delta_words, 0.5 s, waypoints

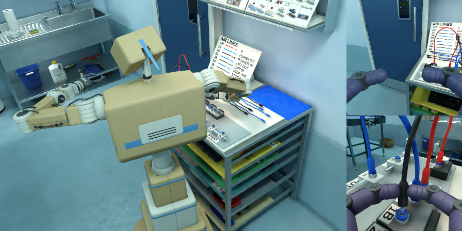R 28 1073 1732, -88 14 45, 46 0 89, 6, tips 0 -12 129, 0 10 130. L -502 785 1550, 53 9 84, 84 1 -54, 40, tips 0 29 130, 0 -28 131. Base. Camera 1157, -6 58 81, 99 10 0

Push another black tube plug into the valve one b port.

R right 7 down 12 near 5 tipaway 0 close 6t500513492i500479487 L right 0 open 1t500500500i500500500 B500500500
